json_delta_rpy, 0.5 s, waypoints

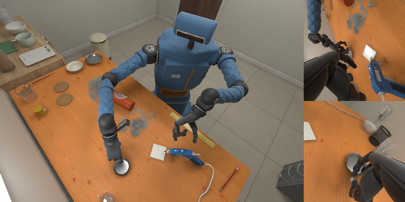R 744 -407 23, -10 -3 -99, 97 21 -10, 1, tips 17 34 108, 25 58 110, 6 45 63, -13 42 57. L 721 -96 172, 74 5 -67, 19 94 29, 46, tips 17 -4 123, 27 -88 125, 6 -44 74, -13 -40 66. Camera 958 -276 789, -59 5 -81, 1 100 5

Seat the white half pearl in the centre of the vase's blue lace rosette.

{"right": {"position": {"x": -44.9, "y": -28.0, "z": -8.3}, "rotation": {"roll": 0.2, "pitch": 0.3, "yaw": 0.0}, "grip": 0.00, "thumb": {"thumb_x": 1.5, "thumb_y": 7.4, "thumb_z": -3.1}, "index": {"index_x": -1.0, "index_y": -6.8, "index_z": -3.5}, "middle": {"middle_x": 0.0, "middle_y": 0.0, "middle_z": -0.1}, "ring": {"ring_x": 0.2, "ring_y": -0.8, "ring_z": 0.5}}, "left": {"position": {"x": -0.2, "y": 0.2, "z": -0.6}, "thumb": {"thumb_x": -0.1, "thumb_y": 0.2, "thumb_z": 0.1}, "index": {"index_x": 0.2, "index_y": 0.2, "index_z": 0.0}, "middle": {"middle_x": 0.0, "middle_y": -0.1, "middle_z": -1.1}, "ring": {"ring_x": 0.0, "ring_y": 0.0, "ring_z": -0.3}}}
